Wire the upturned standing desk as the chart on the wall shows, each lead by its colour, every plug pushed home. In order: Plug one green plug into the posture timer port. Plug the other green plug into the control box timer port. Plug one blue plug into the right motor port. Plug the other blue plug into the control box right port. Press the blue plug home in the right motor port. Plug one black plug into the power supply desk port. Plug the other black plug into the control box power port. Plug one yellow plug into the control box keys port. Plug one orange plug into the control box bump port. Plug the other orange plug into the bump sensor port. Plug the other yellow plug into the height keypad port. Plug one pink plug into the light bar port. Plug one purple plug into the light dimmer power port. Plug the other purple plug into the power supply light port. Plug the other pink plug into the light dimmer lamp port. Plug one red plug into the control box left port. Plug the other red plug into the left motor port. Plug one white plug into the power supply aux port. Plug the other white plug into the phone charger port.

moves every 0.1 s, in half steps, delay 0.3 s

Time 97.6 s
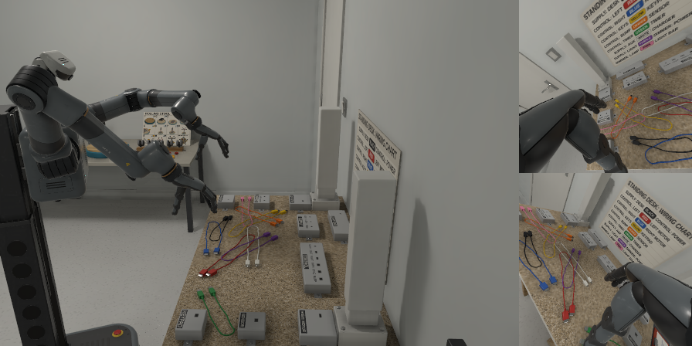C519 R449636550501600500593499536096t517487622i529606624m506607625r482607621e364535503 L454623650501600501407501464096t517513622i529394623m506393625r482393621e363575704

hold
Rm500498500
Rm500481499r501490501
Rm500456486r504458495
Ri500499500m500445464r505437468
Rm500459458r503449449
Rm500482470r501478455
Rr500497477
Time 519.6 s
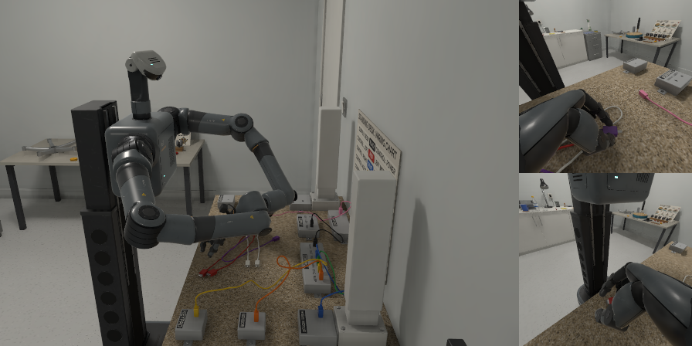C519 R460667538459585467447508585011t517527623i525566625m506544575r487540566e430617482 L502688627525585546594489469004t517469624i524442625m506455564r486458556e484593652

L489422483479494478500
L488422481478494476500t503488497i499511496r500499500
L488426481478494476500t503490498i499509497
L484426480478494476500
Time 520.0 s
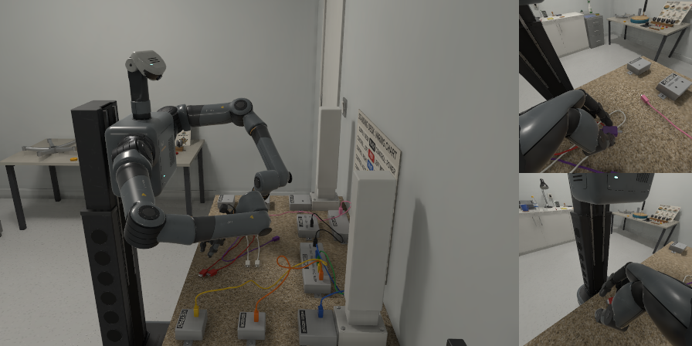C519 R460667538459585467447508585011t517527623i525566625m506544575r487540566e430617482 L500671624536586536592472474004t517469624i524442625m506455564r486458556e483578660

L479426480478492476500
L479428480477492474500
L481428479477494474500
L482428477478494476500i499510496
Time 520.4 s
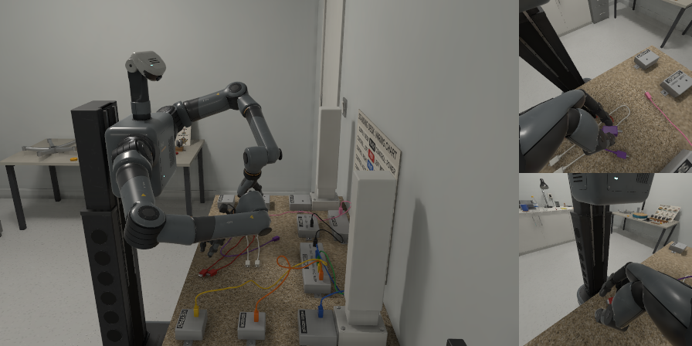C519 R460667538459585467447508585011t517527623i525566625m506544575r487540566e430617482 L498655619550583524586452484004t517468624i524442625m506455564r486457556e479564670

L482430475479494478500
L482430475481494477500
L479428474481496479500e466458517
L477428473482496481500
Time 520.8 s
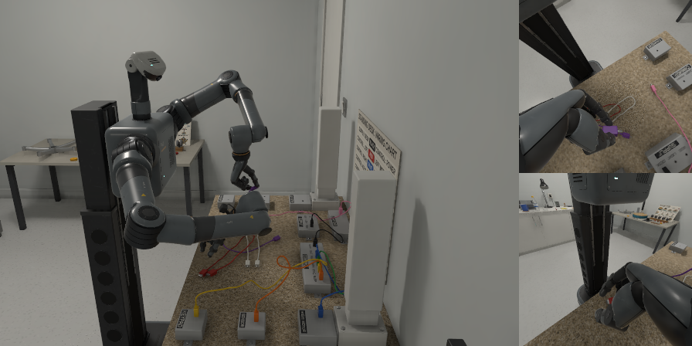C519 R460667538459585467447508585011t517527623i525566625m506544575r487540566e430617482 L494640614564575513576435498004t517468624i524442625m506455564r486457556e472554678

L475430475482496481500
L477430474485496482500
L479430474485496484500
L480430471488496485500
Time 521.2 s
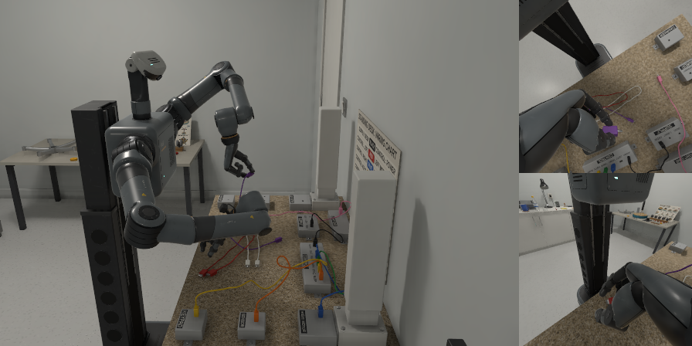C519 R460667538459585467447508585011t517527623i525566625m506544575r487540566e430617482 L489625608575566505565425511004t517469624i524442625m506455564r486457556e464546682

L480430469489496487500
L476430471492498490500e475470490
L475432473493498492500
L477434474
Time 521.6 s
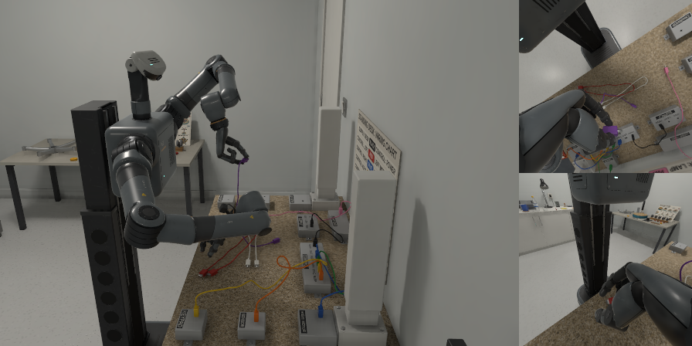C519 R460667538459585467447508585011t517527623i525566625m506544575r487540566e430617482 L485610602583556501555419522004t517469624i524442625m506455564r486457556e459540684

L481442477497500497500
L486456482
L490470485499500498500
L495484491
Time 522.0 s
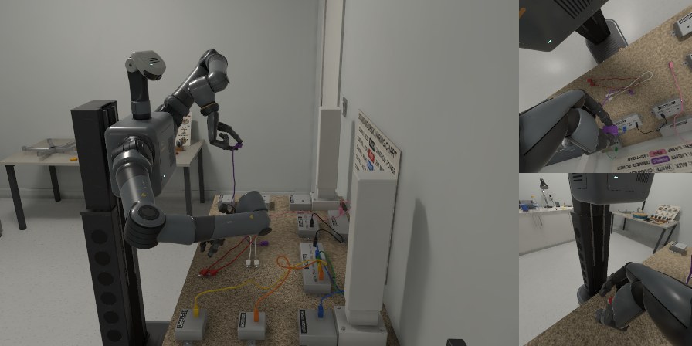C519 R460667538459585467447508585011t517527623i525566625m506544575r487540566e430617482 L480597597586551499550417527004t517469624i524442625m506455564r486457556e454534681

hold
hold
hold
hold
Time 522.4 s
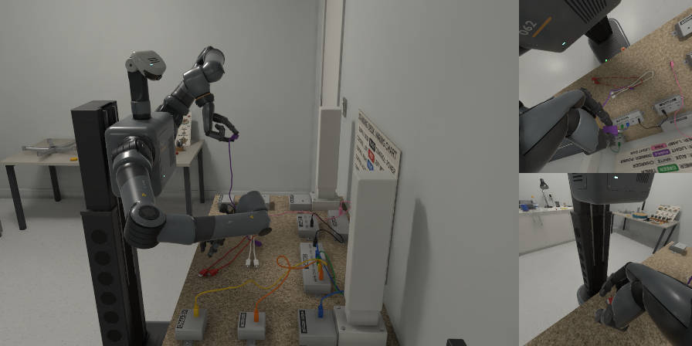C519 R460667538459585467447508585011t517527623i525566625m506544575r487540566e430617482 L477588593586550499549417527004t517469624i524442625m506455564r486457556e452532679

hold
Lt504490497
hold
hold
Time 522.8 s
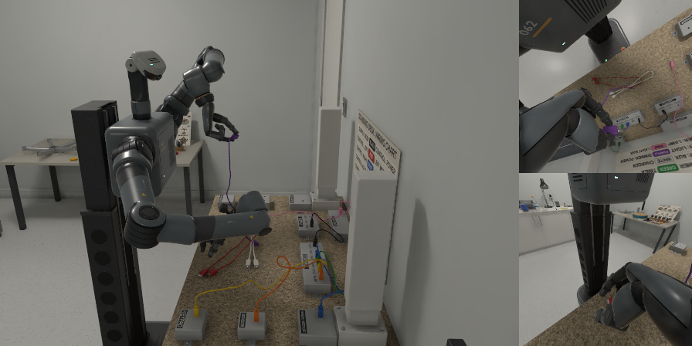C519 R460667538459585467447508585011t517527623i525566625m506544575r487540566e430617482 L477588593586550499549417528004t517469624i524442625m506455564r486457556e452532679

hold
hold
hold
hold
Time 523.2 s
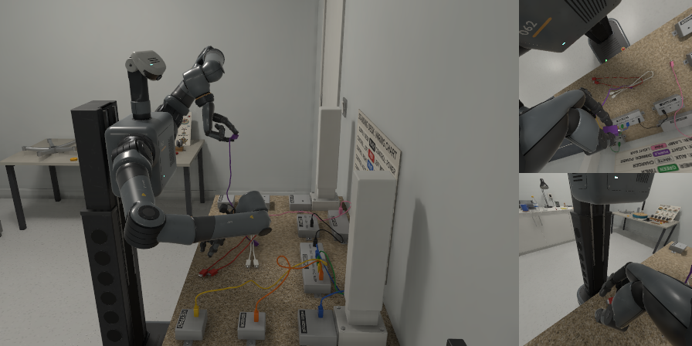C519 R460667538459585467447508585011t517527623i525566625m506544575r487540566e430617482 L477588593586550499549417528004t518469624i524442625m506455564r486457556e452532679

hold
hold
hold
hold
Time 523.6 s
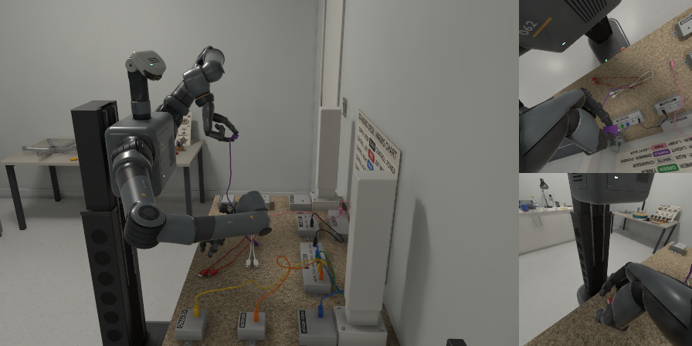C519 R460667538459585467447508585011t517527623i525566625m506544575r487540566e430617482 L477588593586550499549417528004t518469624i524442625m506455564r486457556e452532679

hold
Lt501490498
hold
hold
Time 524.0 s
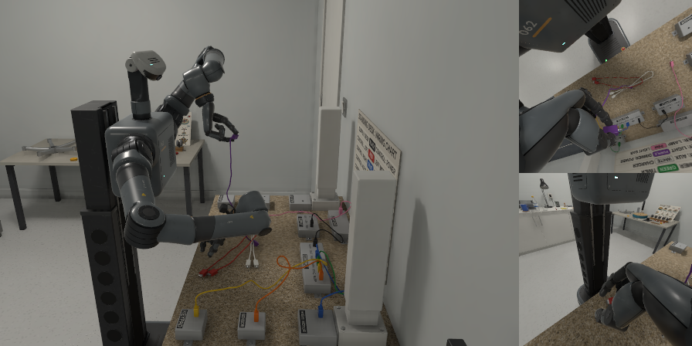C519 R460667538459585467447508585011t517527623i525566625m506544575r487540566e430617482 L477588593586550499549417528004t518469624i524442625m506455564r486457556e452532679

hold
hold
hold
hold
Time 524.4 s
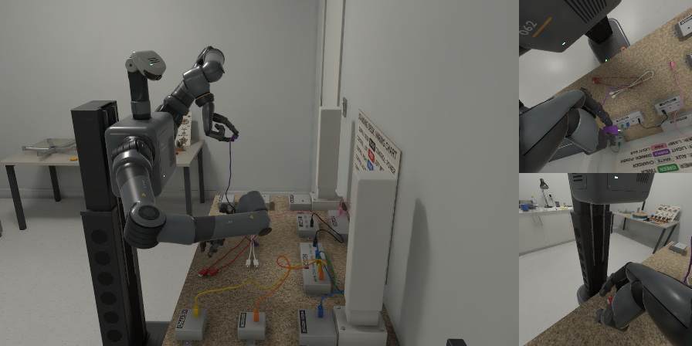C519 R460667538459585467447508585011t517527623i525566625m506544575r487540566e430617482 L477588593586550499549417528004t517469624i524442625m506455564r486457556e452532679

hold
hold
hold
hold
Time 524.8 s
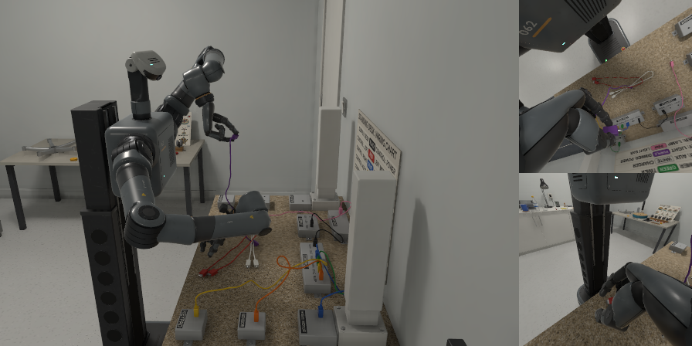C519 R460667538459585467447508585011t517527623i525566625m506544575r487540566e430617482 L477588593586550499549417528004t517469624i524442625m506455564r486457556e452532679

hold
hold
hold
hold
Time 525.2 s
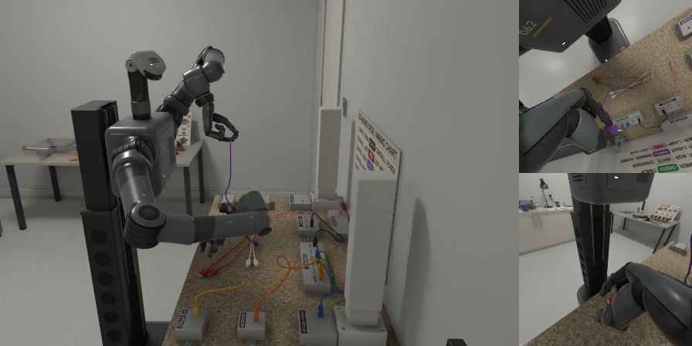C519 R460667538459585467447508585011t517527623i525566625m506544575r487540566e430617482 L477588593586550499549417528004t517469624i524442625m506455564r486457556e452532679

hold
hold
hold
hold
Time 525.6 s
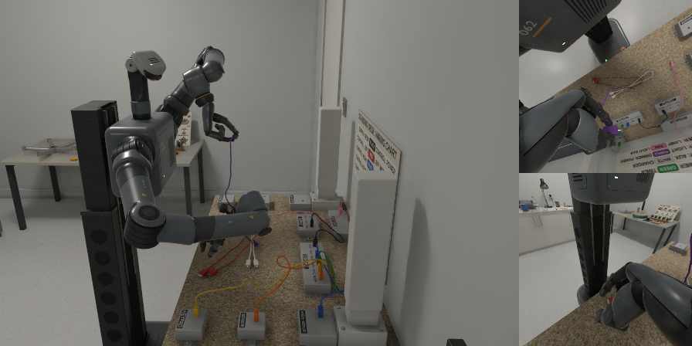C519 R460667538459585467447508585011t517527623i525566625m506544575r487540566e430617482 L477588593586550499549417528004t517469624i524442625m506455564r486457556e452532679

hold
hold
hold
Lt503490497i499509497
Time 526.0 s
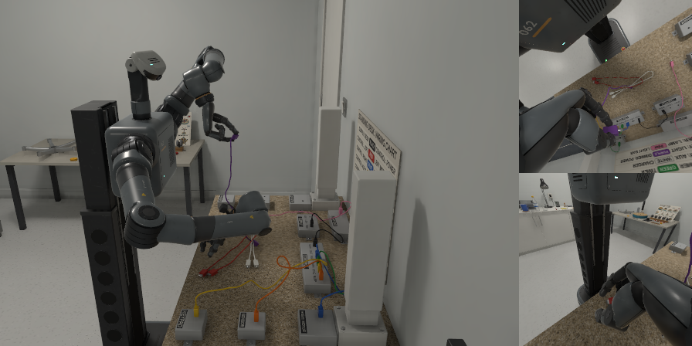C519 R460667538459585467447508585011t517527623i525566625m506544575r487540566e430617482 L477588593586550499549417528004t517469624i524442625m506455564r486457556e452532679

hold
hold
hold
hold
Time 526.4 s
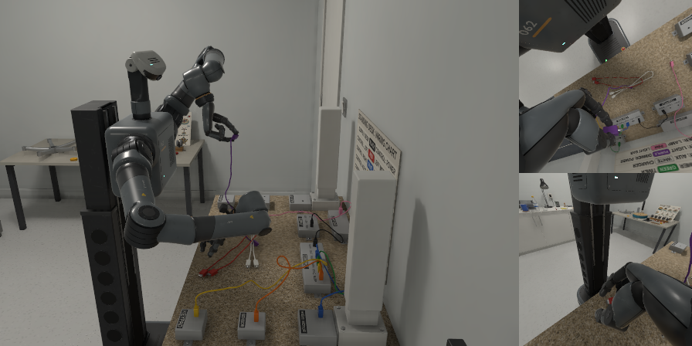C519 R460667538459585467447508585011t517527623i525566625m506544575r487540566e430617482 L477588593586550499549417528004t517469624i524442625m506455564r486457556e452532679

hold
hold
hold
hold
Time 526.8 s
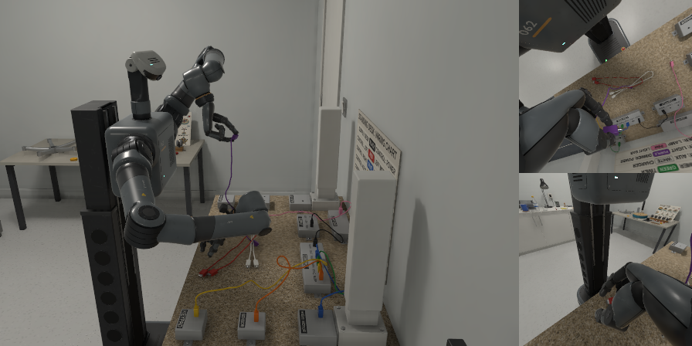C519 R460667538459585467447508585011t517527623i525566625m506544575r487540566e430617482 L477588593586550499549417528004t518468624i525442625m506455564r486457556e452532679

hold
hold
hold
hold
hold
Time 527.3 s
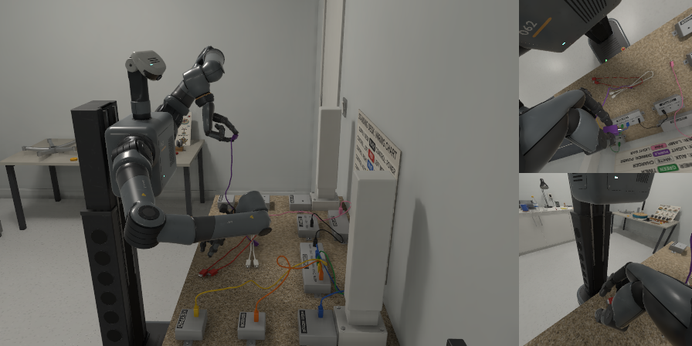C519 R460667538459585467447508585011t517527623i525566625m506544575r487540566e430617482 L477588593586550499549417528004t518468624i525441625m506455564r486457556e452532679

hold
hold
hold
hold
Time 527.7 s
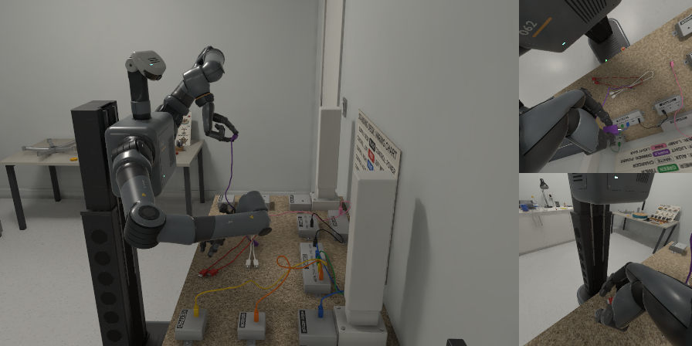C519 R460667538459585467447508585011t517527623i525566625m506544575r487540566e430617482 L477588593586550499549417528004t518468624i525441625m506455564r486457556e452532679

hold
hold
hold
hold
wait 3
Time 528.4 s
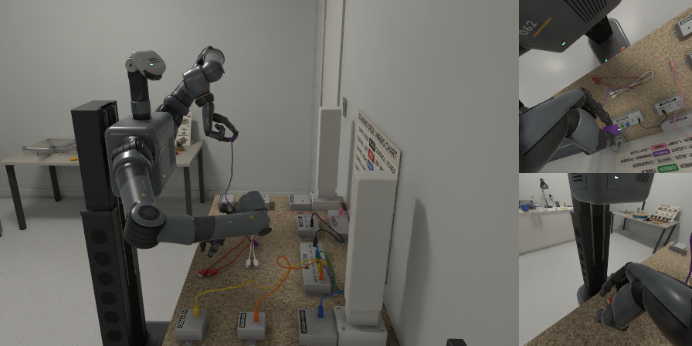C519 R460667538459585467447508585011t517527623i525566625m506544575r487540566e430617482 L477588593586550499549417528004t518468624i525441625m506455564r486457556e452532679

hold
hold
hold
hold
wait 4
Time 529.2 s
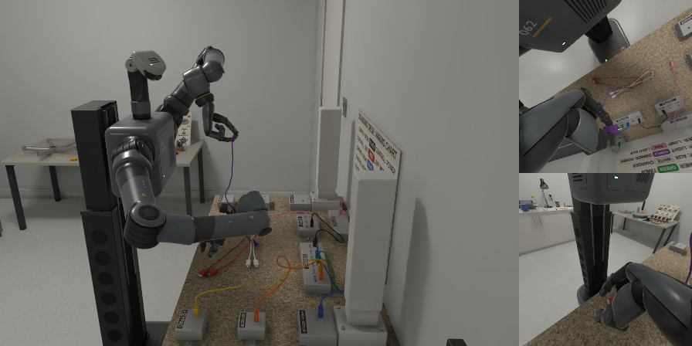C519 R460667538459585467447508585011t517527623i525566625m506544575r487540566e430617482 L477588593586550499549417528004t518468624i525441625m506455564r486457556e452532679

hold
hold
hold
hold
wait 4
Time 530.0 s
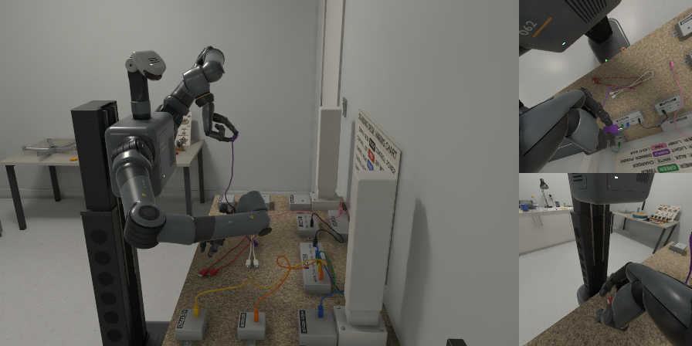C519 R460667538459585467447508585011t517527623i525566625m506544575r487540566e430617482 L477588593586550499549417528004t518468624i525441625m506455564r486457556e452532679

hold
hold
hold
hold
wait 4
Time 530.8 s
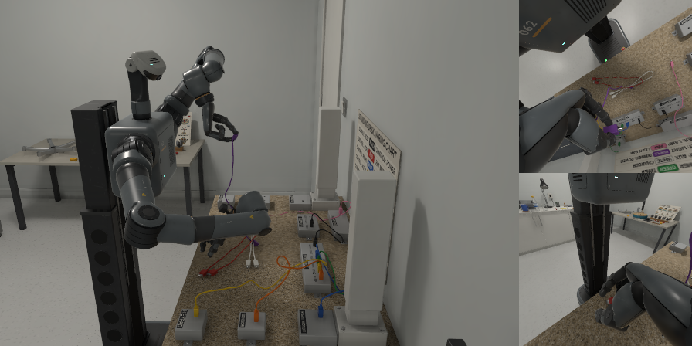C519 R460667538459585467447508585011t517527623i525566625m506544575r487540566e430617482 L477588593586550499549417528004t518468624i525441625m506455564r486457556e452532679

hold
L499492503
L500484504
L500476504
L499472503
L497470503
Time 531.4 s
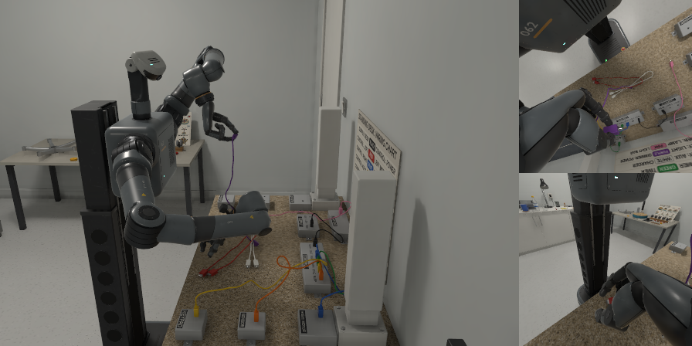C519 R460667538459585467447508585011t517527623i525566625m506544575r487540566e430617482 L477587593586550498549417527004t518468624i525441625m506455564r486457556e452532679

L497470503
L495470504
L496472506
L494474507e487492505
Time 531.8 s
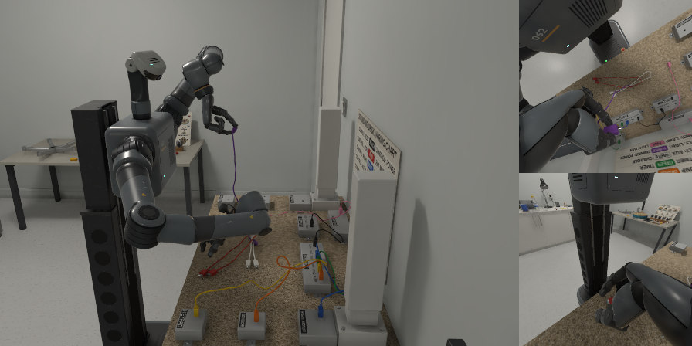C519 R460667538459585467447508585011t517527623i525566625m506544575r487540566e430617482 L477581594586550498549417527004t518468624i525441625m506455564r486457556e451531681

L493476505
L493482503
L494488502
hold
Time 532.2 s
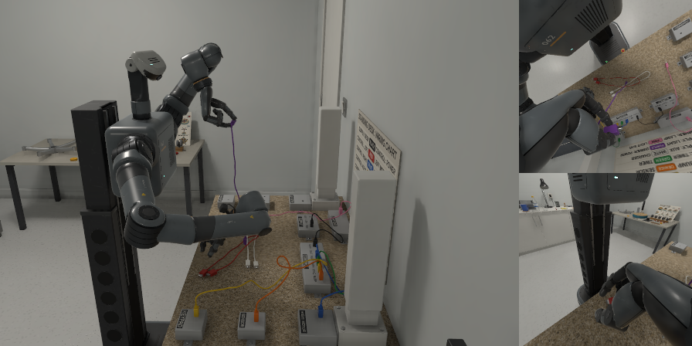C519 R460667538459585467447508585011t517527623i525566625m506544575r487540566e430617482 L476575595586550498549417527004t518468624i525441625m506455564r486457556e449530682

L498498501
hold
hold
L500500500
